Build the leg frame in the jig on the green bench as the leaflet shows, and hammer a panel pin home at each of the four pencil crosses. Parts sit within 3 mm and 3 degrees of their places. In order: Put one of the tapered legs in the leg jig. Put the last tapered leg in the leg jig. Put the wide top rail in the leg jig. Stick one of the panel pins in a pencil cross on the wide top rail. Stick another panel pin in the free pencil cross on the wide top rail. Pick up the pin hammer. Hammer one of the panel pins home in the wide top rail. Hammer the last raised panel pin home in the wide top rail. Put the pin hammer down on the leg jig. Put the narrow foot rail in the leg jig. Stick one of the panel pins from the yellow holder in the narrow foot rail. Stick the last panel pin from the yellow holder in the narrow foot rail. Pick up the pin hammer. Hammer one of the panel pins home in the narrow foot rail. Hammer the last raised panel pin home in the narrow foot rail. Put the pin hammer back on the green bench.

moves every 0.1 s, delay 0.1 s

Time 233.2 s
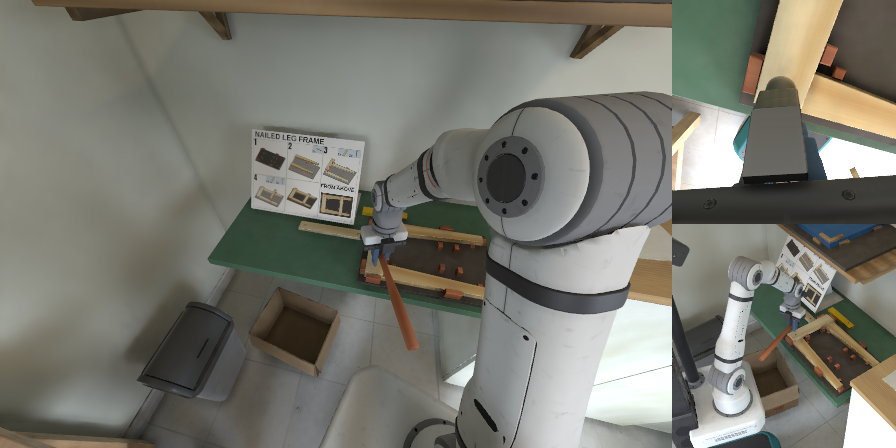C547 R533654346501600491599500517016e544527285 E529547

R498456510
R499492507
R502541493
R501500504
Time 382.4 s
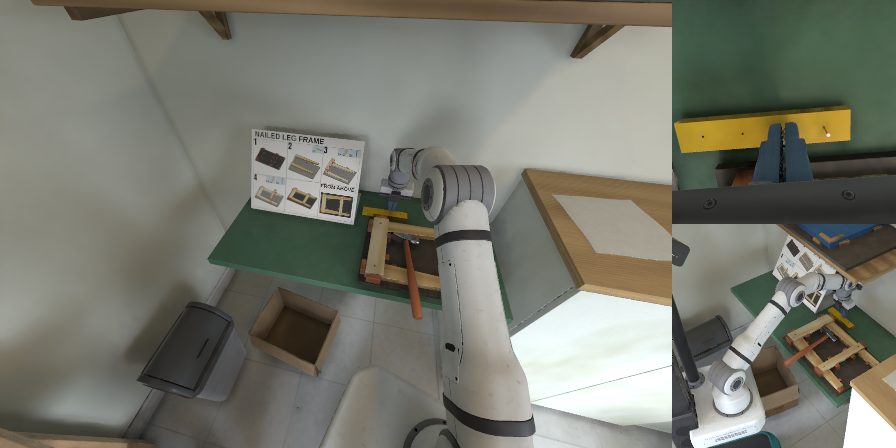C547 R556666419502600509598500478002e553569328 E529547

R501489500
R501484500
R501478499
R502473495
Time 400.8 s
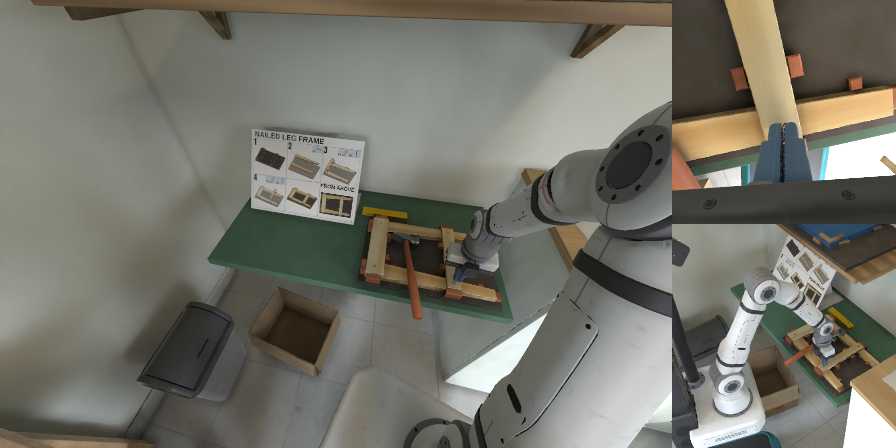C547 R590659339504600505594497465001e567526281 E529547

R500500500501500502514
R500500500500500501512
hold
hold
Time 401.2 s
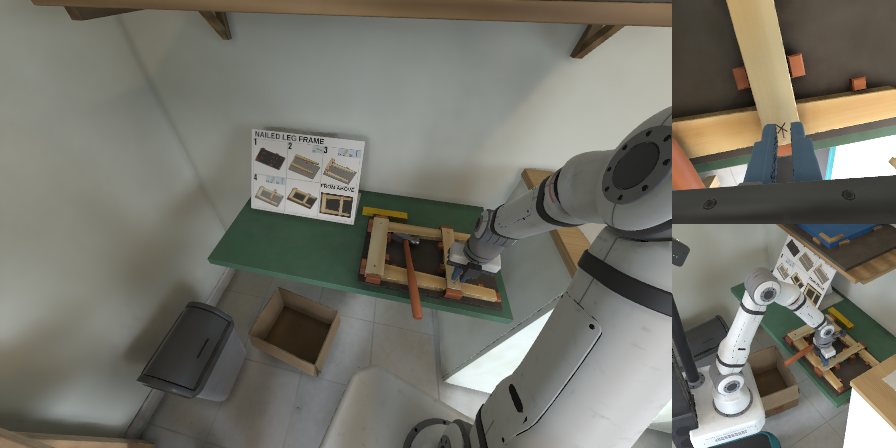C547 R590659339501600505594500465015e568526281 E529547

R500499501
R500495500
R500489500
R501482500
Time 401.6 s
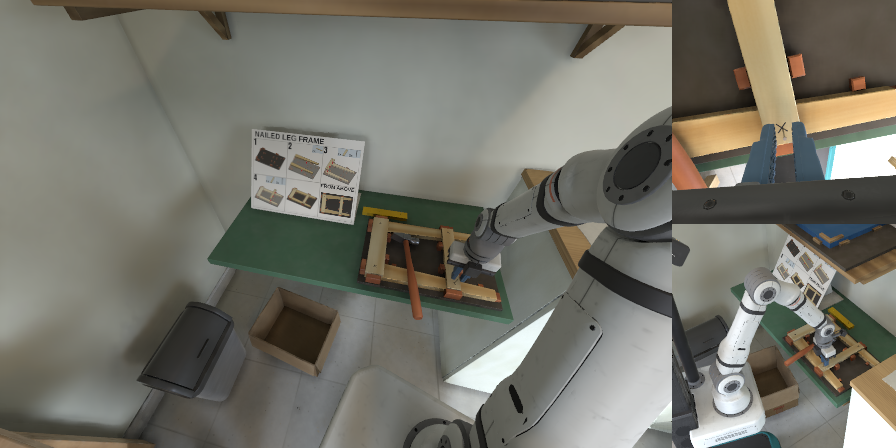C547 R590657339502600505594500465014e567526280 E529547

R501478500
R500480500
R499486500
hold
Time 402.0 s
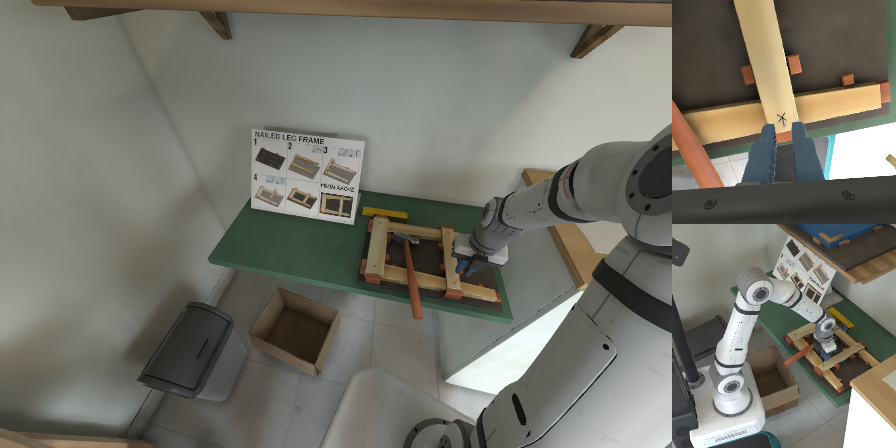C547 R590649339502600505594500465014e566523275 E529547

R500498500
hold
hold
R500491500
R499482502500500500504
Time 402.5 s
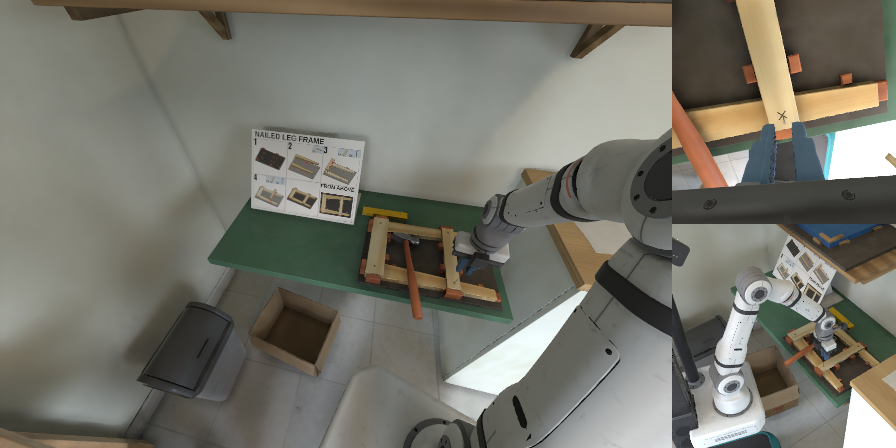C547 R590648339502600505594500465014e565523274 E529547

R494477514
R489480527
R484489540500499500500
R482498546501498500497
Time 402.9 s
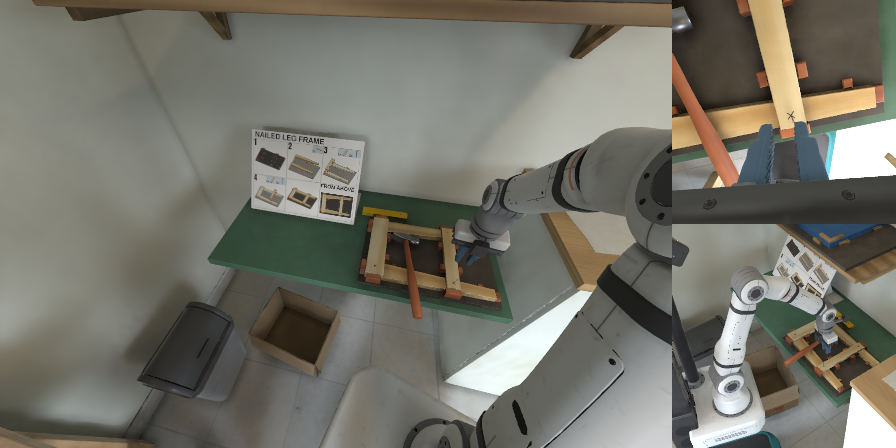C547 R587640346502600505594500465018e563523275 E529547

R480506549501497500500
R480510549501496500500
R481511550501496500500
R482511550502496500500
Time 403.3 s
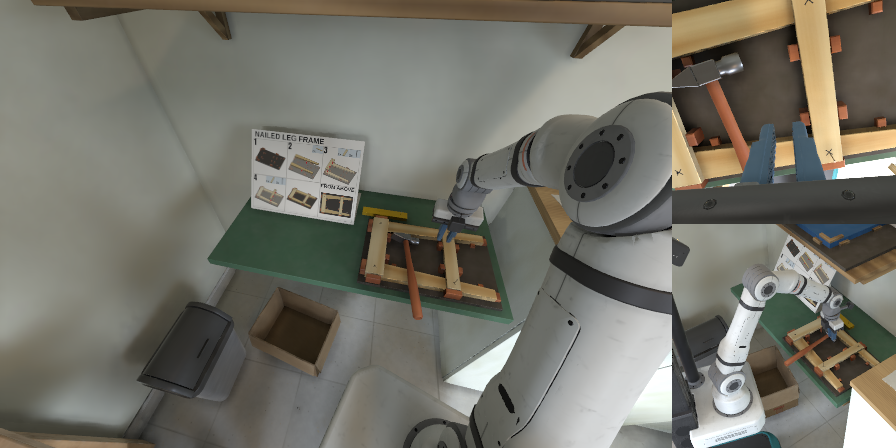C547 R579642366502600506595500469015e562530290 E529547

R482511550502496500500
R482510549502496500500
R481509549501497500500
R482509549501497499500
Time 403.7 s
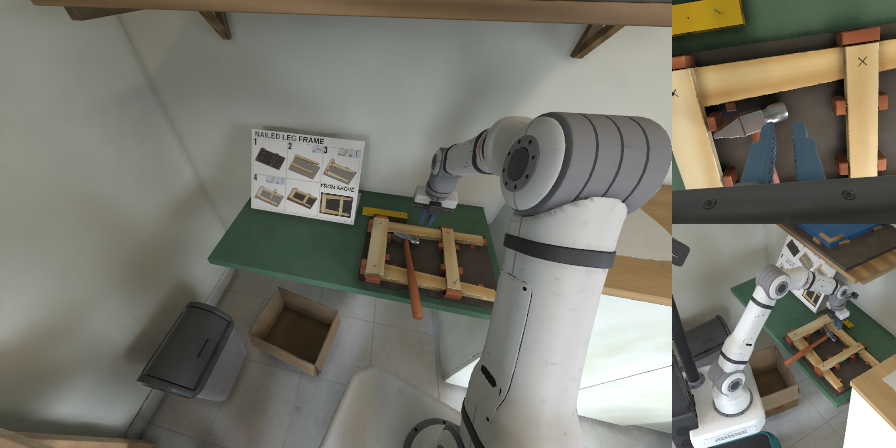C547 R572646387502600508597500475015e560540304 E529547

R483512549502497499500
R486514547502498500500
R491516542
R496518536
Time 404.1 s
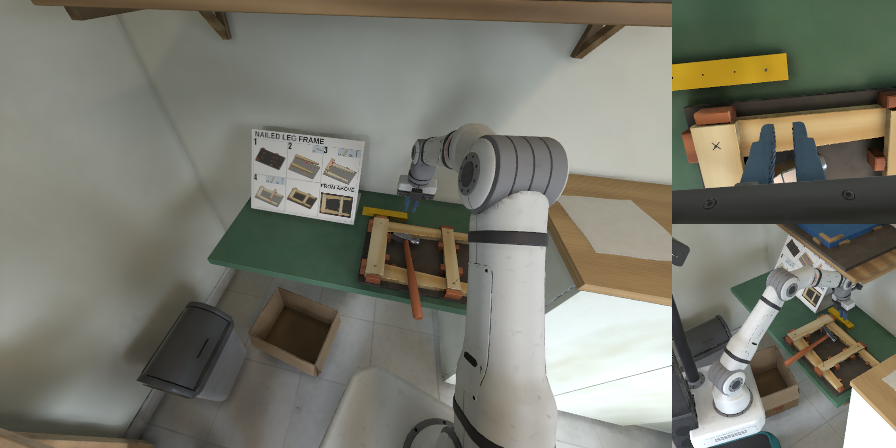C547 R565651406502600509597500478015e557554318 E529547

R500518527
R502515518
R502509509501499500500
hold
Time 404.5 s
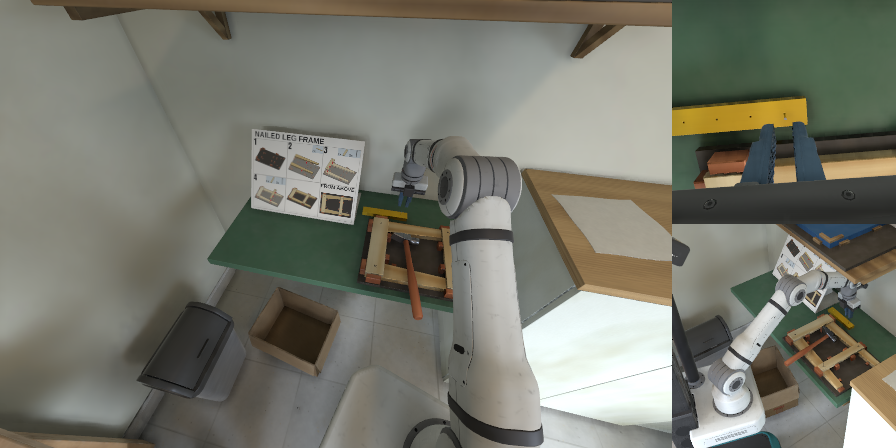C547 R565658416502600509597500478015e558564325 E529547

hold
hold
R501507500
R501514500
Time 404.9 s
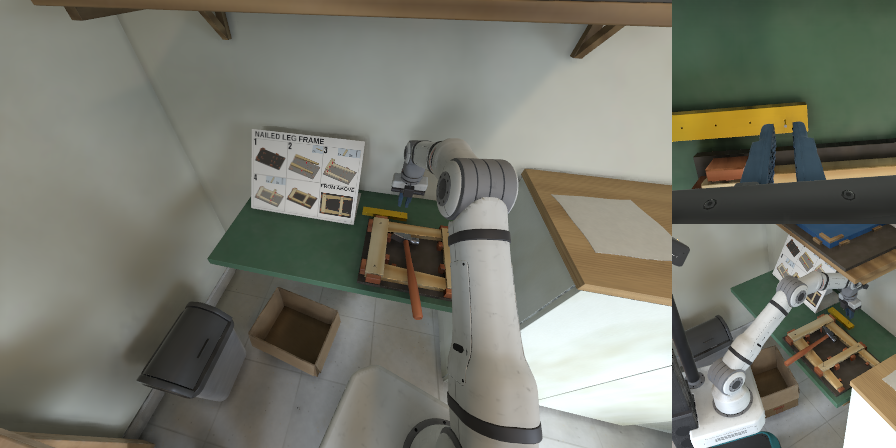C547 R565659417502600509598500478015e558564325 E529547

R501517499
R501514499
R501511499
R500508500
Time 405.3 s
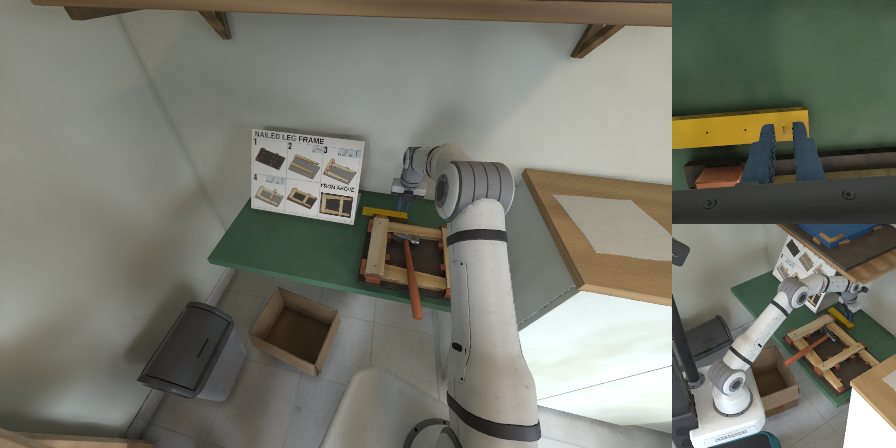C547 R566665417502600509598500478015e558567326 E529547

R500505500
R499502500
hold
hold
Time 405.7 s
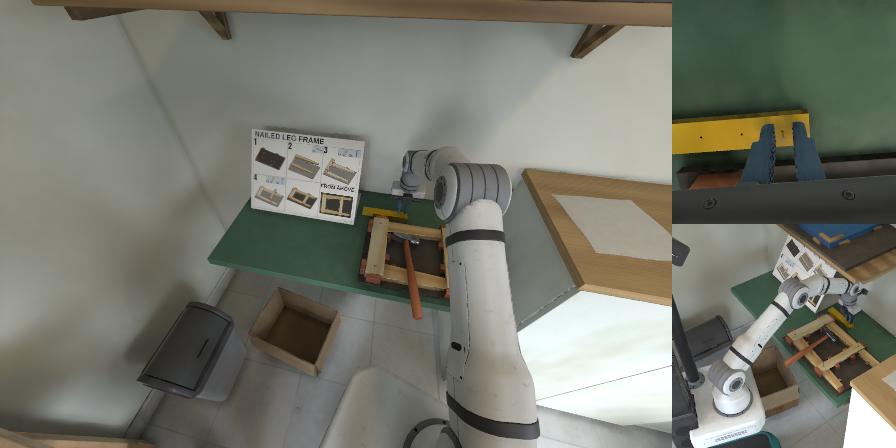C547 R565667417502600509598500478015e558567327 E529547

hold
hold
R499499501500500500494
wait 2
R500500499500500500496
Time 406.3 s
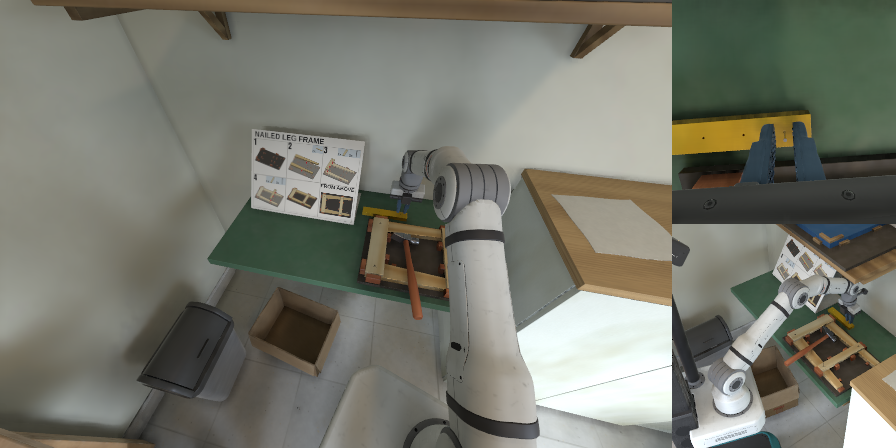C547 R565667417502600509598500478011e558567327 E529547

R500500499500500500497
hold
R500499500500500500497
hold
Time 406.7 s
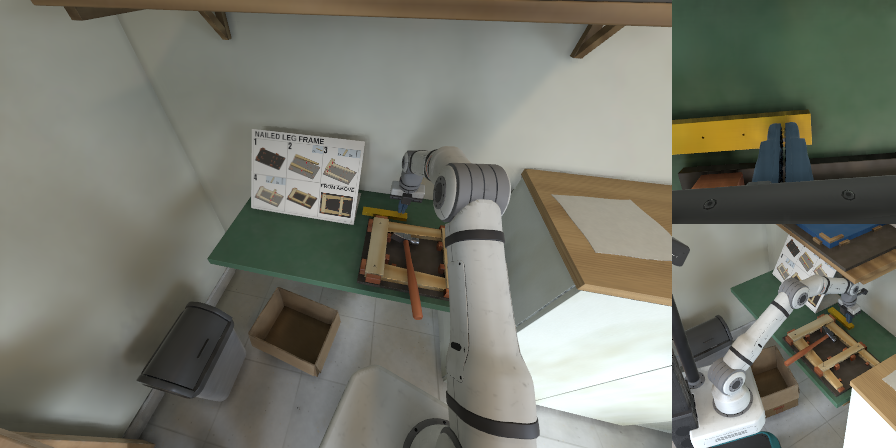C547 R565667417502600509598500478002e558567327 E529547

hold
R500500500500500500504
hold
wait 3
R500500500500500500514
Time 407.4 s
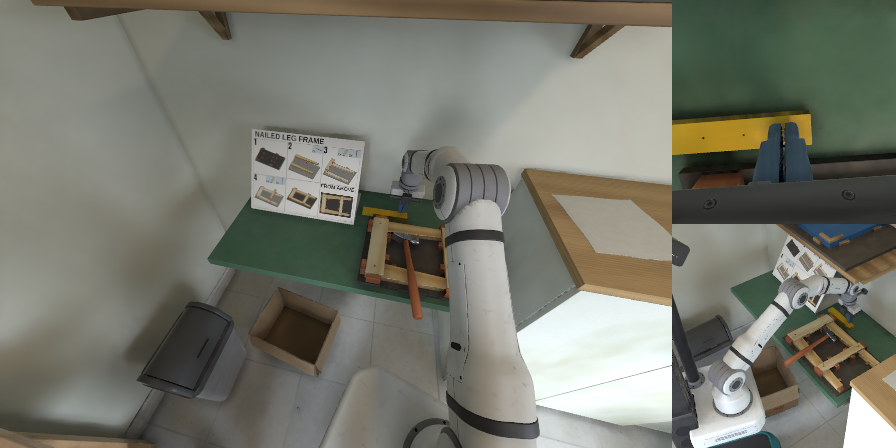C547 R565667417502600509598500478002e558567327 E529547

R500500500500500500508
hold
hold
hold
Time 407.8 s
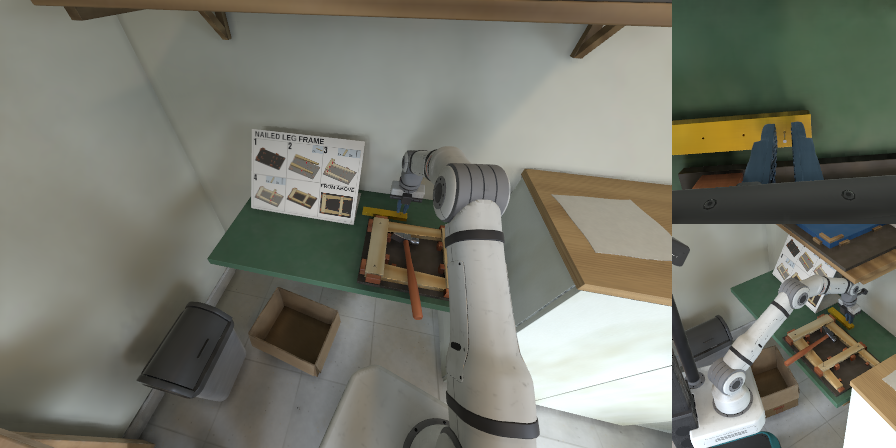C547 R565667417502600509598500478010e558568327 E529547

hold
R500499499
hold
R499498500
hold
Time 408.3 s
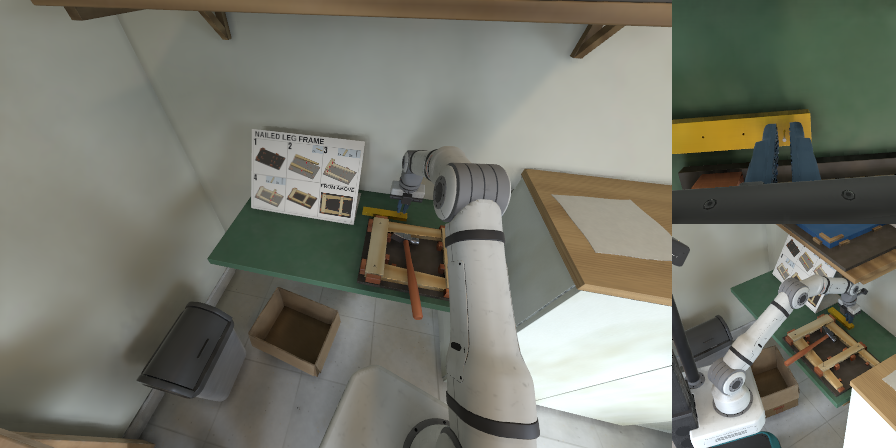C547 R565667417502600509598500478010e558567327 E529547

R500499500500500500497
hold
R500500500500500500497
R500500500500500500497
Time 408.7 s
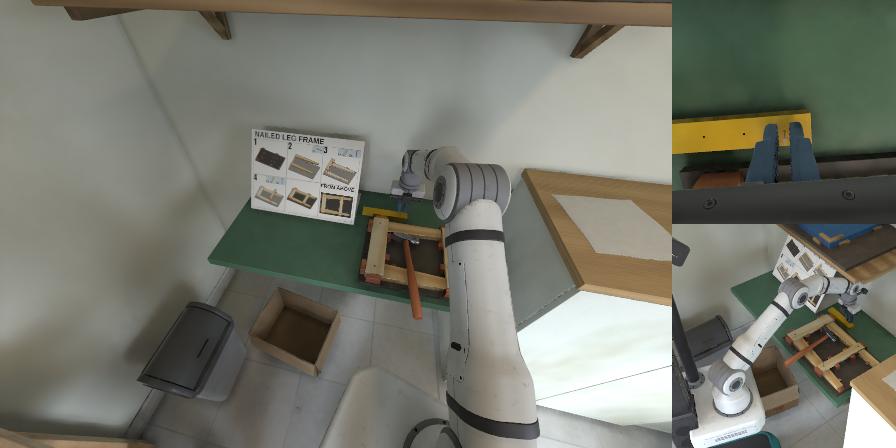C547 R565666417502600509598500478004e558567327 E529547

R500500500500500500497
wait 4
R500500500500500500504
hold
hold
hold
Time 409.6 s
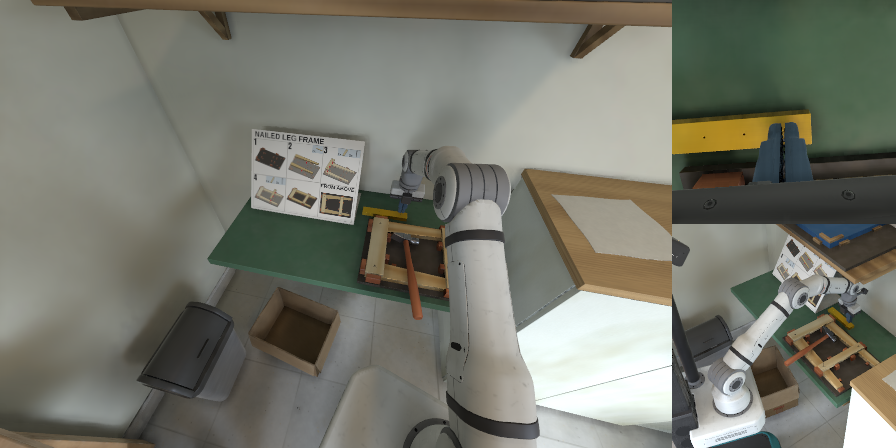C547 R565666417502600509598500478002e558567327 E529547

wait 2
R500498500
R500497500
R499495500
R499493499
R500489499
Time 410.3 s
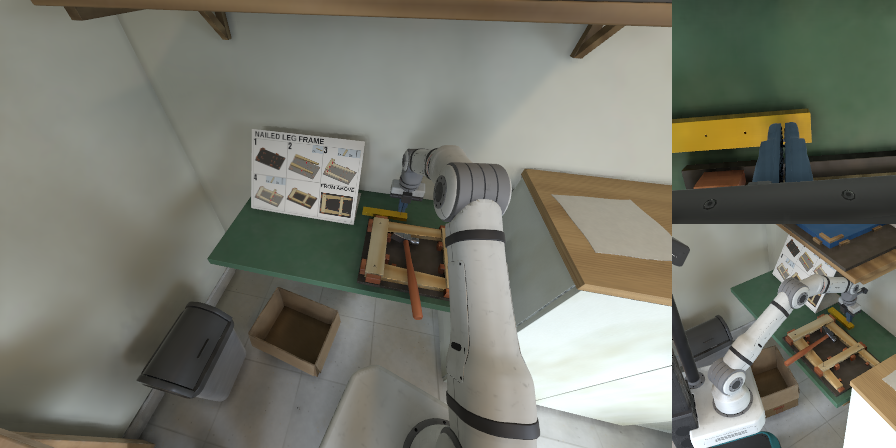C547 R565665417502600509598500478002e558566326 E529547

R501484499
R503475498
R506469495
R518471486500501500500
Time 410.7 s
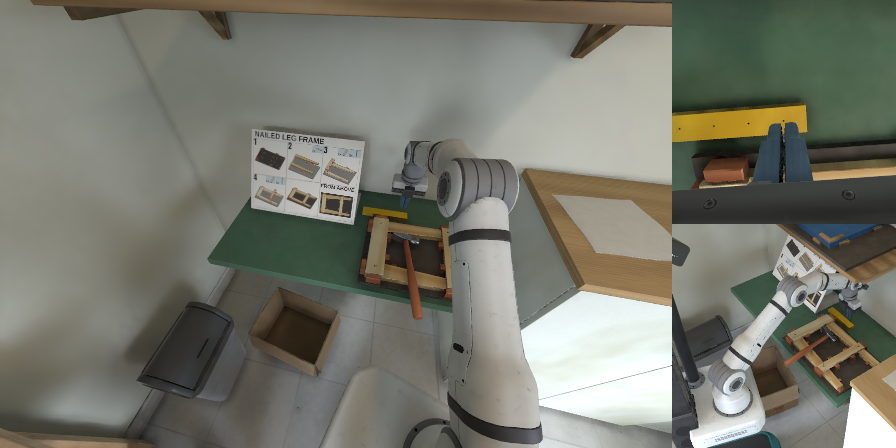C547 R566655416502600509598500478002e558562323 E529547

R531479476499502500500
R541488469498503500500
R543495467498504500500
R543500467498504500500
